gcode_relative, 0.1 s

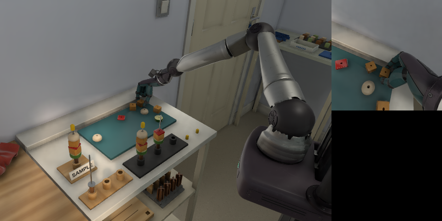R 645 -241 30, 10 29 -95, 94 -34 0, 14, tips 15 25 125, 15 66 126, 7 43 74, -10 40 66, -21 39 59. Camera 158 738 710, 29 -78 -55, -91 -40 9

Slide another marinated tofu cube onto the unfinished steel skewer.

G91 G1 X0.0 Y0.0 Z0.0 A0.0 B0.0 C0.0 S0.0
M100 (thumb) 0.3 3.9 -1.1
M100 (index) 0.6 -3.7 -1.5
M100 (middle) 0.0 0.0 -1.6
M100 (ring) 0.0 0.1 -1.5
M100 (little) 0.4 -0.1 -1.6
